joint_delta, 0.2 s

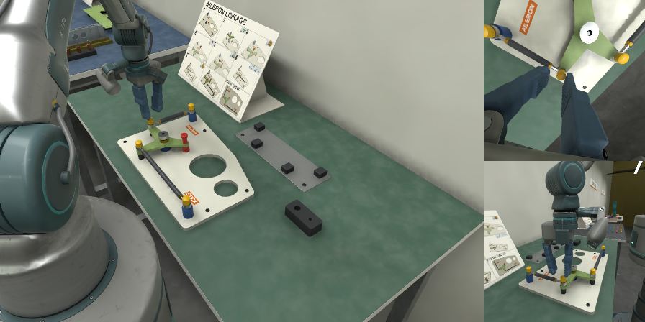R joints -53 55 84 0 41 -50, 410 507 85, 0 0 -100, -97 -22 0, 27. Torso joints 355. Base. Camera 47 -415 684, 47 61 -64, 79 -62 -1

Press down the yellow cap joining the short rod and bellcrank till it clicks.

R506509484500508494500 B500500500
